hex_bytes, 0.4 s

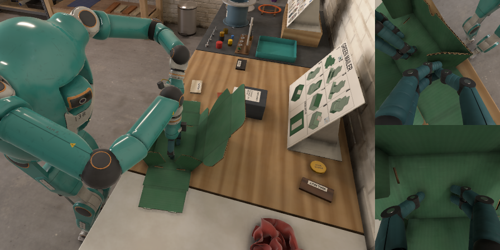R -40 723 623, 1 100 1, 13 -1 99, 50, tips 0 -34 145, 12 33 147, -12 33 147. L -61 687 762, -18 85 -49, -67 26 70, 0, tips 0 2 142, 12 1 145, -12 0 144. Base. Camera 742, 1 70 72, 100 -1 0

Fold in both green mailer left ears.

8008008008008008008A880080080080080680C8008008007488947598107A25BCFFF800800800800800800800800800800800800
